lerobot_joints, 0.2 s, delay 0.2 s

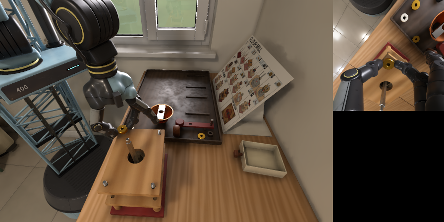R joints 10 24 17 119 -10 38 -57, 609 35 1023, 0 0 -100, 34 94 0, 25, tips 0 -25 176, 30 94 177, 0 23 178, -30 98 175. Torso joints 555. Camera 912 -141 1364, -46 60 -66, 81 59 -3
{"j1.pos": 10.4, "j2.pos": 23.7, "j3.pos": 16.5, "j4.pos": 119.3, "j5.pos": -10.4, "j6.pos": 38.4, "j7.pos": -56.9, "grip.pos": 16, "thumb_x.pos": 0.0, "thumb_y.pos": -25.2, "thumb_z.pos": 175.8, "index_x.pos": 30.3, "index_y.pos": 94.4, "index_z.pos": 176.7, "middle_x.pos": 0.0, "middle_y.pos": 22.8, "middle_z.pos": 177.7, "ring_x.pos": -30.3, "ring_y.pos": 98.0, "ring_z.pos": 175.3, "t1.pos": 555.0}

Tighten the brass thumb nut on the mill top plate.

{"j1.pos": 10.3, "j2.pos": 23.8, "j3.pos": 16.5, "j4.pos": 119.3, "j5.pos": -10.4, "j6.pos": 38.4, "j7.pos": -56.6, "grip.pos": 22, "thumb_x.pos": 0.0, "thumb_y.pos": -30.7, "thumb_z.pos": 175.9, "index_x.pos": 30.3, "index_y.pos": 94.3, "index_z.pos": 176.7, "middle_x.pos": 0.0, "middle_y.pos": 28.1, "middle_z.pos": 178.0, "ring_x.pos": -30.3, "ring_y.pos": 97.0, "ring_z.pos": 175.3, "t1.pos": 555.0}
